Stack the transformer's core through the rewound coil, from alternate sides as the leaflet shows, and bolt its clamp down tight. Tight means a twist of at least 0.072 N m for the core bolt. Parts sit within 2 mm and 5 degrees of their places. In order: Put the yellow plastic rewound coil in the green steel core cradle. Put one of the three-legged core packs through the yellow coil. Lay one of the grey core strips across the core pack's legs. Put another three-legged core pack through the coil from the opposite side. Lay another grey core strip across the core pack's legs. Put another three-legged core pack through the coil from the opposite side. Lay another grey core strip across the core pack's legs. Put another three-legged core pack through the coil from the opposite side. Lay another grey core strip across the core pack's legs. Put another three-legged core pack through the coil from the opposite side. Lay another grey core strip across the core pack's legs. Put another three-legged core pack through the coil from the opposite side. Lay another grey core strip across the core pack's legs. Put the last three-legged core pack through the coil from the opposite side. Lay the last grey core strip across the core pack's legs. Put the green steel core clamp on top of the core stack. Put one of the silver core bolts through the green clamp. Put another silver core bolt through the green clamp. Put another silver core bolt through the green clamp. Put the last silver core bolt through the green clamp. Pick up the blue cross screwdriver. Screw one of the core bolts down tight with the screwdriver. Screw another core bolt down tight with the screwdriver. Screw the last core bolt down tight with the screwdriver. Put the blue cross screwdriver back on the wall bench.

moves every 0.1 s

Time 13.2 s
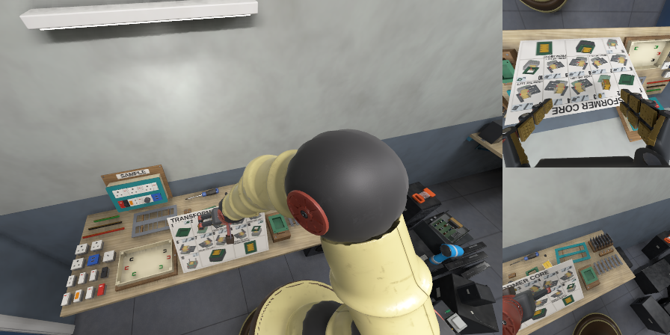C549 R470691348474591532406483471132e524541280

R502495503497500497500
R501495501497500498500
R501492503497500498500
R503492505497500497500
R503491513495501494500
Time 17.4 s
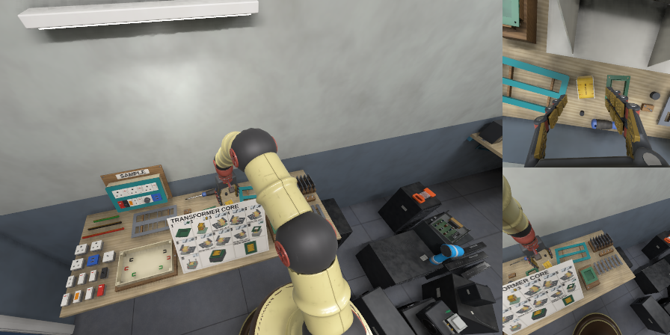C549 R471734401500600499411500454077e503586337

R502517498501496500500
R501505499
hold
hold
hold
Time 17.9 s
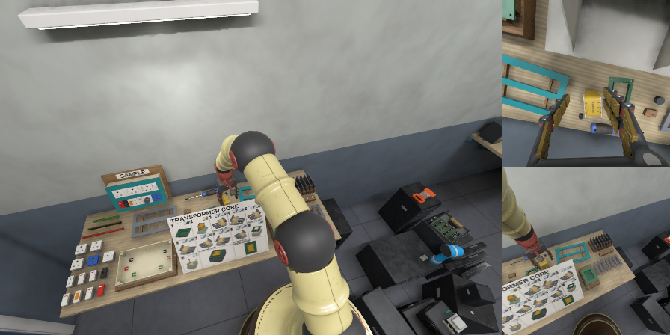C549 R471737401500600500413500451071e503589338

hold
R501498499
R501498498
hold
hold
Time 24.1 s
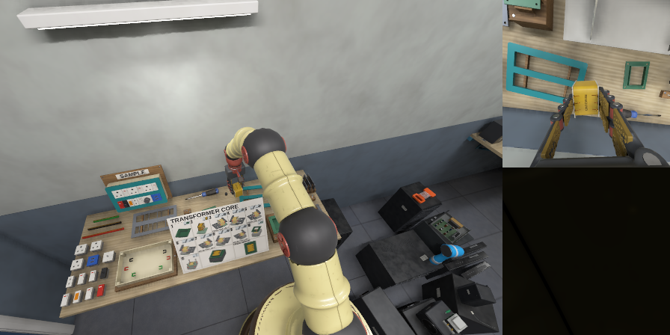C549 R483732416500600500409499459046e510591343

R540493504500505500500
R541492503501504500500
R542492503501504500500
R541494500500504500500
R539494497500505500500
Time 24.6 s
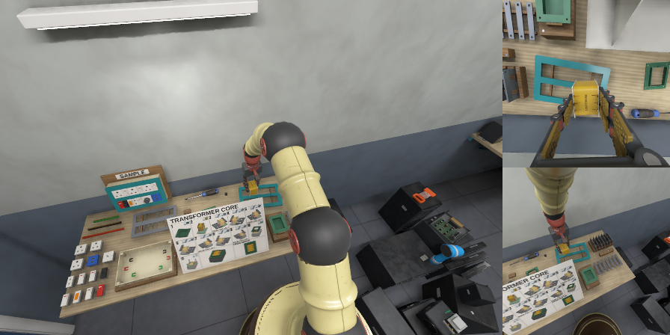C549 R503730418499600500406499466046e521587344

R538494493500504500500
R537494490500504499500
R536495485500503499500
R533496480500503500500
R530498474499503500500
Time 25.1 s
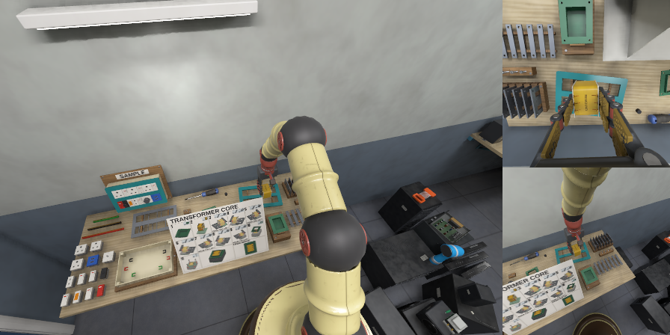C549 R521729411499600501404499472046e531581342

R526498470
R523500466499501499500
R519500465500501500500
R516502463500501500500
R513503462
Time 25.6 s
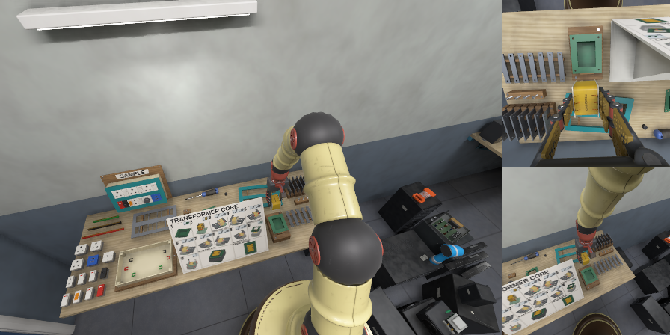C549 R531731394499600501403499474046e537574336

R511504460
R509505459
R508504460
R508503463
R505501477
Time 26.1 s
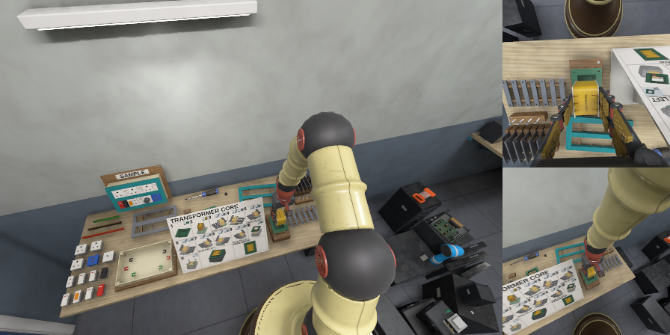C549 R536735375499600501403500474046e539570330

R502499491
hold
hold
hold
hold
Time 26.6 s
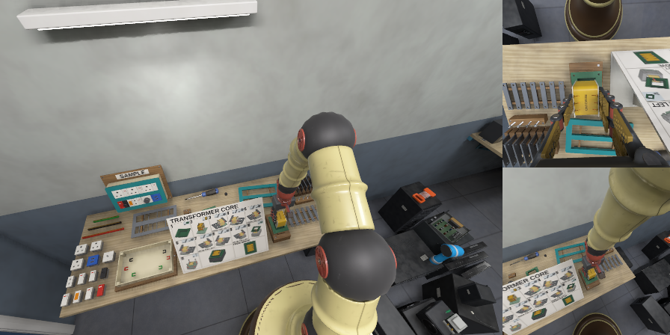C549 R536735374499600500403499474046e539570330

R500496498
hold
R500497499
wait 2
R500500499
R500502499
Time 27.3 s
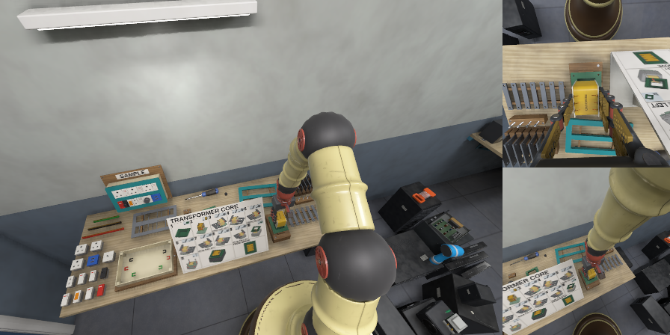C549 R536735374499600500403499474046e539570330

R500504498
R499503499500500499500
hold
R500498499
hold
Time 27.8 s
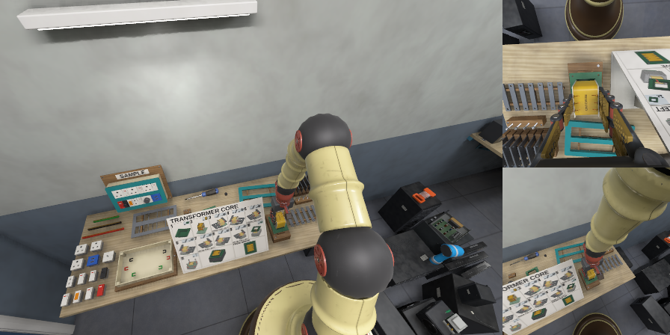C549 R535737374500600500403500474046e539572331

hold
R501499499
R500501499
R500502499
R501501500
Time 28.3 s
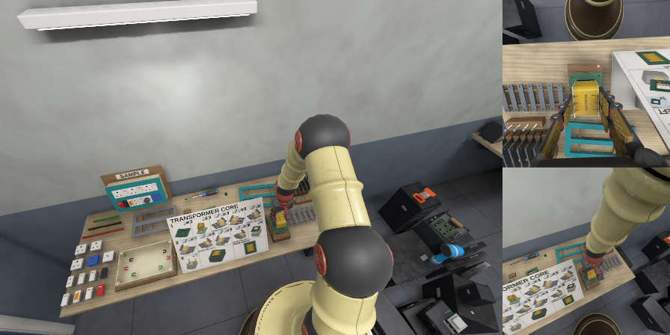C549 R535739373500600500403500474046e538573332

hold
R501498500
hold
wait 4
R501497500
hold
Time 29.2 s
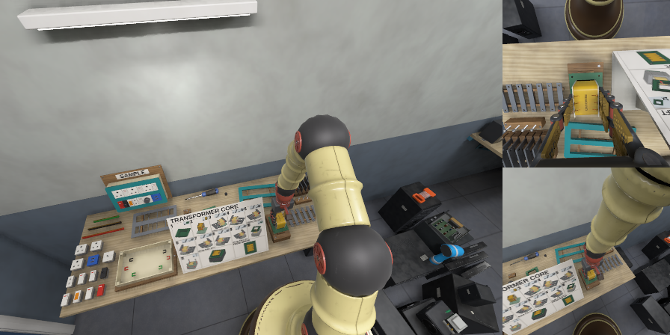C549 R536739374500600500403500474046e539574332

hold
R501499500
R501501500
R501502500
R501502499
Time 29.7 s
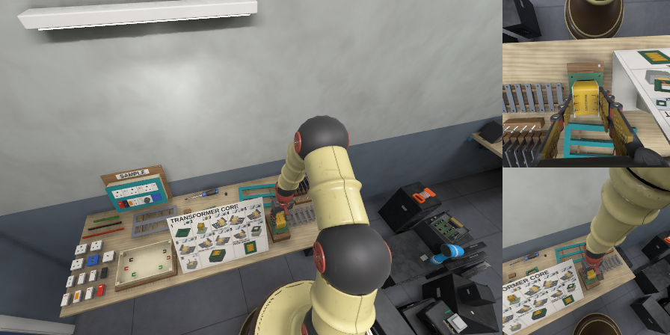C549 R536741374500600500403500474046e539575333

R501502499
R500501499
hold
R500498499
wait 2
R501499499
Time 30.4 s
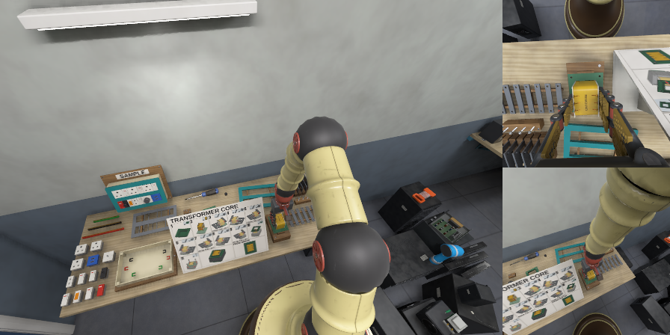C549 R535742374500600500403500474046e538576334

hold
hold
R500500499500500500529
R500498499
hold
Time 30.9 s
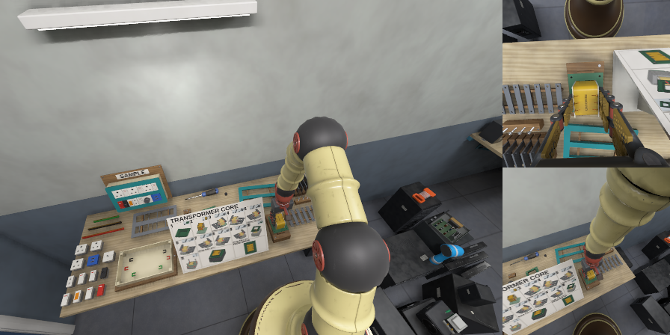C549 R535742374500600500403500474046e538576334

R500497499
R501491499
R501482499501500500531
R501471499
R501465498500500500533
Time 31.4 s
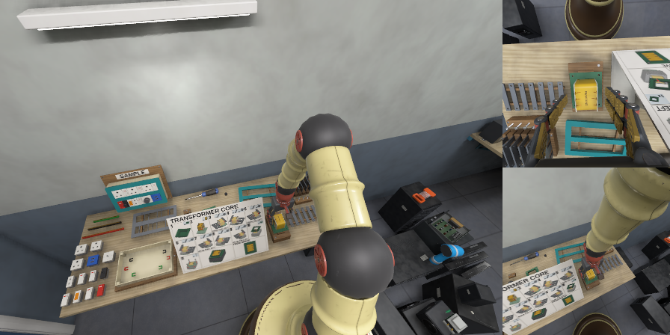C549 R535735374500600501403500474085e539571330

R503460499
R506459501499501500518
R506462503500507501500
R506467503500514501500
R506470503499517500500
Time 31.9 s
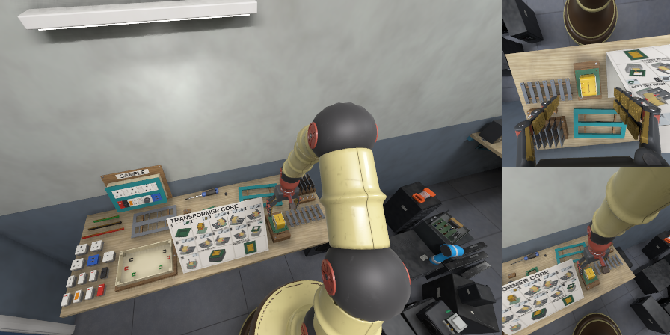C549 R537716375499600501401499483112e541558319

R507470503499517500500
R506470504500517500500
R506469503500517500500
R506470502500517500500
R507470502500517500500
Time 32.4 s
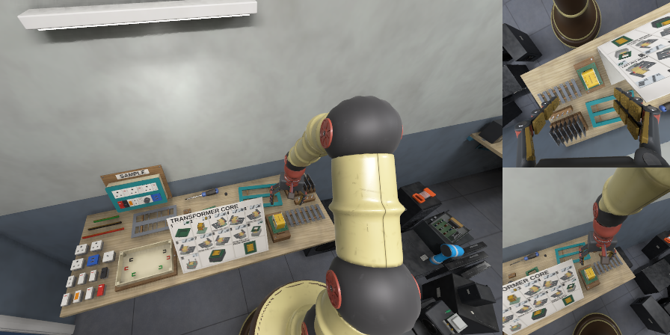C549 R540701377499600501401499514112e543550311

R507470503499517500500
R507469503499517500500
R507469503500517500500
R507470502500517500500
R507470502499517500500
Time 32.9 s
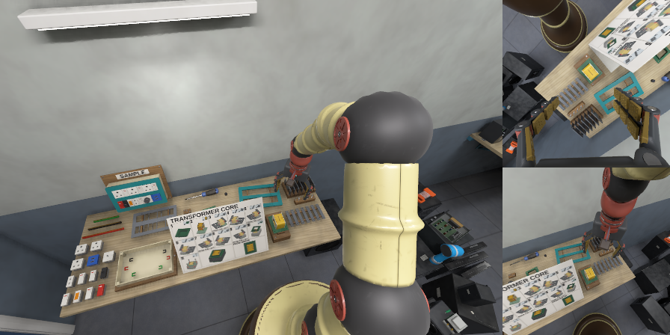C549 R544686379499600501410499544112e544544302

R506472502499516500500
R504482502500510500500
hold
R500499499
hold
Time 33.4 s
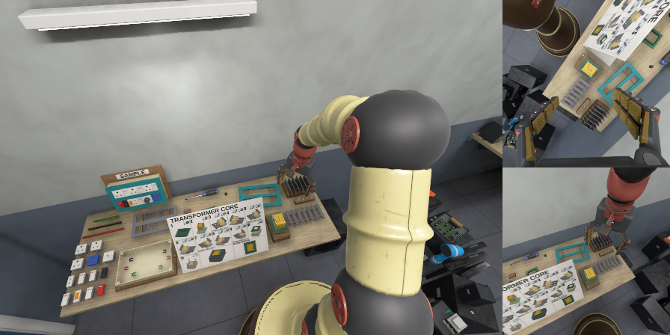C549 R545679380499600501418499557112e545542299

hold
hold
R500498498
R500498497
hold
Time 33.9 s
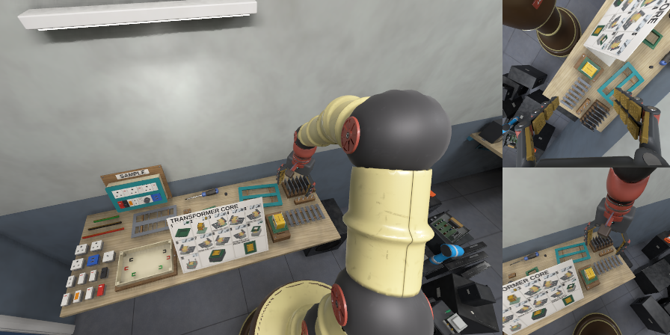C549 R545679380500600501418499557112e545542299

hold
hold
B502497500
B506489500
B512479500
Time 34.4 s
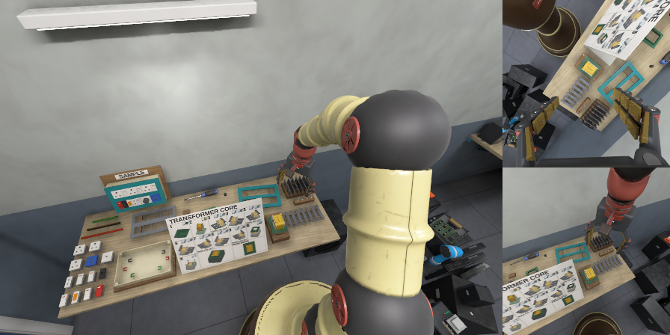C549 R546678380500600501418499557112e545542300

B519468500
R505500502 B525458500
B529450500
B532445500
B534443500
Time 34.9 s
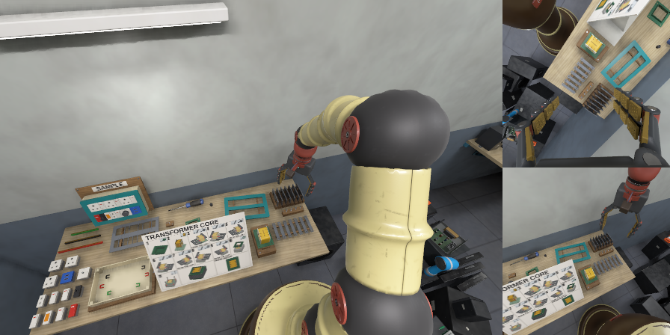C549 R546679380500600501418499557112e542542297

B534443500
B532445500
B528451500
B524459500
B519468500
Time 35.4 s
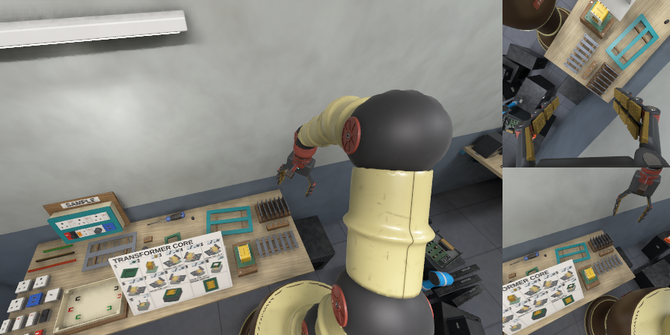C549 R545679379499600501418499557112e542542296

R497498497500500499500 B512479500
R497498498
hold
hold
hold
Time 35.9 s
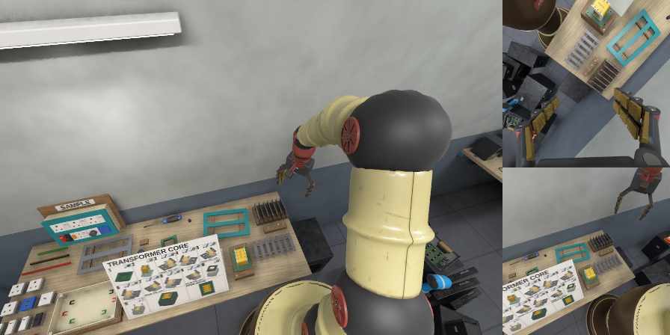C549 R545678380500600501418500557112e545541299

hold
R502500501
R500502499e499504503
R499507498e499510502
R500514497e500518503
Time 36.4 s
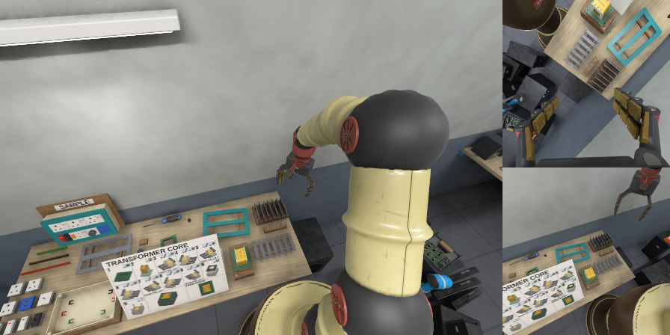C549 R545679380500600501418500557112e544541299

R500520498e500523504
R500524499e500525506
R500524500e500525506
R501523499e500524505
R501520499e500523503
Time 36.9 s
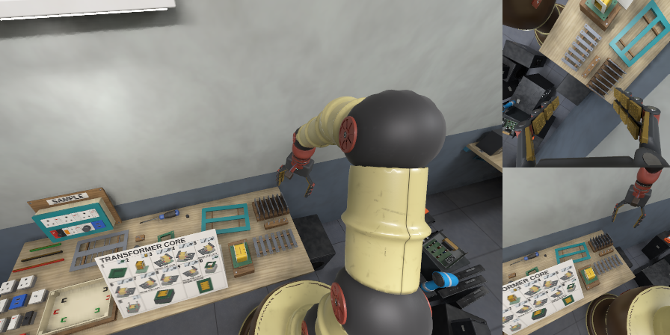C549 R545681380500600500418500557112e544541300

R501520498e500523504
R500519499e500522503
R500519499e500523504
R500519499e500523503
R500519499e500523503
